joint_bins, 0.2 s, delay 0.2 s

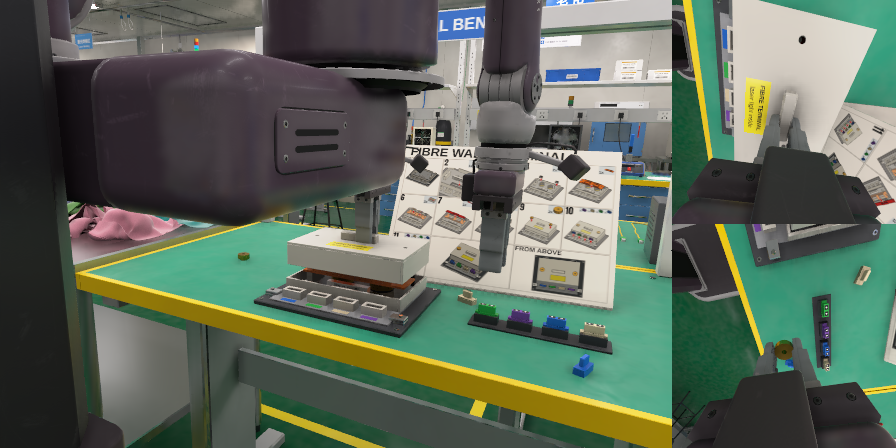R joints 11 47 5 121 1 6 -102, 385 -251 131, 0 0 -100, 100 -1 0, 25. L joints -26 57 17 72 -1 34 116, 492 -17 115, 1 0 -100, 100 0 1, 16. Torso joints 802. Base. Camera -259 -345 308, 87 45 -21, 46 -89 2

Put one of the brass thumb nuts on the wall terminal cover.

128 128 128 128 128 128 128 41 128 127 129 129 128 127 129 0 128 128 128 128
